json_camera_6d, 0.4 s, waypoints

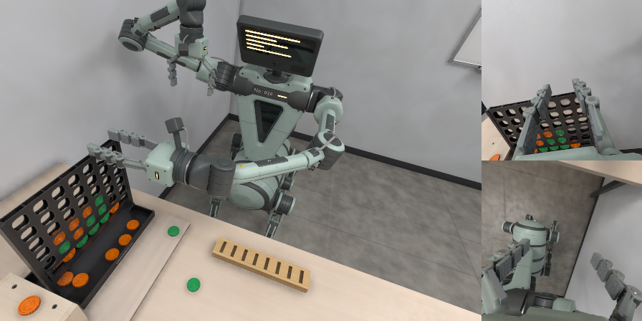R -157 -226 801, -12 77 63, -94 -29 18, 116. L -269 -35 506, -95 -28 15, 29 -58 76, 46. Camera 616, 12 -77 -63
{"right": {"position": [-0.157, -0.226, 0.801], "rotation": [-0.323, 0.570, -0.755, -0.939, -0.293, 0.181], "gripper": 0.116}, "left": {"position": [-0.269, -0.035, 0.506], "rotation": [0.122, -0.765, -0.633, 0.292, -0.582, 0.759], "gripper": 0.046}}

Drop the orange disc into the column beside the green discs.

{"right": {"position": [-0.157, -0.226, 0.801], "rotation": [-0.323, 0.570, -0.755, -0.939, -0.293, 0.181], "gripper": 0.116}, "left": {"position": [-0.221, -0.057, 0.488], "rotation": [0.122, -0.765, -0.632, 0.292, -0.581, 0.760], "gripper": 0.085}}
